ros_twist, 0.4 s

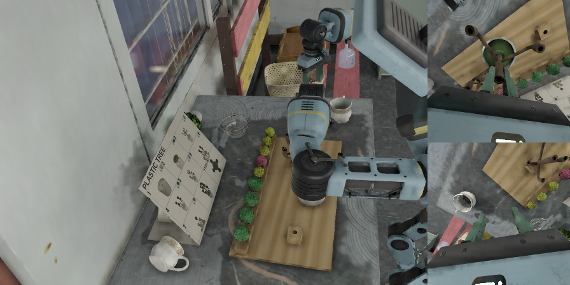R 449 -326 271, 0 0 -100, 61 79 0, 56. L 420 12 235, 0 0 -100, 72 70 0, 17. Base. Camera 315 1057 1164, 30 -71 -63, -95 -27 -14

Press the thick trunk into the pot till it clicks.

right_twist: {linear: {x: 0.000, y: 0.000, z: 0.000}, angular: {x: 0.00, y: 0.00, z: 0.00}}
right_gripper: {position: 0.056}
left_twist: {linear: {x: -0.002, y: 0.000, z: -0.013}, angular: {x: 0.00, y: 0.00, z: 0.00}}
left_gripper: {position: 0.007}
cmd_vel: {linear: {x: 0.000, y: 0.000}, angular: {z: 0.000}}
